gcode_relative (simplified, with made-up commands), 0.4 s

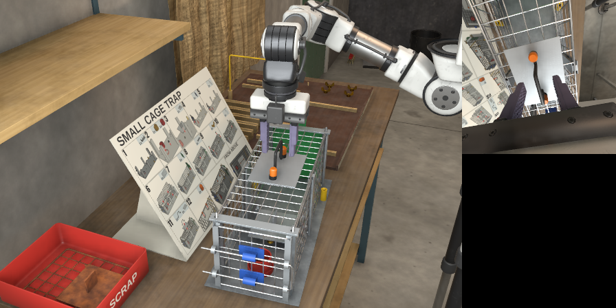R 546 369 206, -1 1 -100, -100 -10 1, 46. Base. Camera 265 1237 732, 35 -78 -51, -92 -40 -2

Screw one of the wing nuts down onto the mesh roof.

G91 G1 X-0.7 Y-12.6 Z43.8
